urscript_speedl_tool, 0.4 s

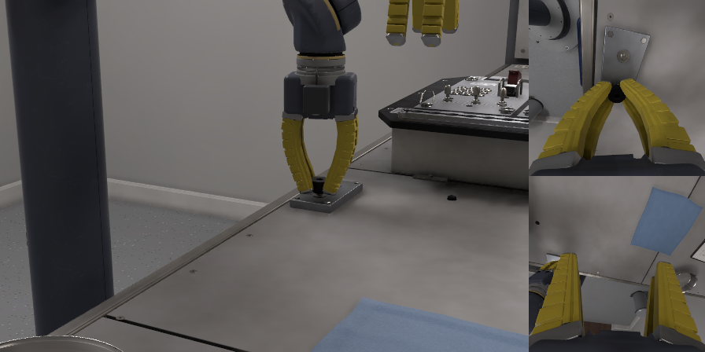R 152 73 735, 0 100 0, -33 0 -94, 110. L 74 299 998, 1 100 -2, 98 -1 -20, 11. Camera 1103, 0 27 96, 100 0 0

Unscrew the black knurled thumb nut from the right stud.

speedl(in_tool([0.000, 0.000, 0.000, 0.00, 0.00, 0.00]), a=5) # right
rq_move(0) # right
speedl(in_tool([-0.001, -0.002, 0.000, 0.00, 0.01, 0.00]), a=5) # left
rq_move(195) # left
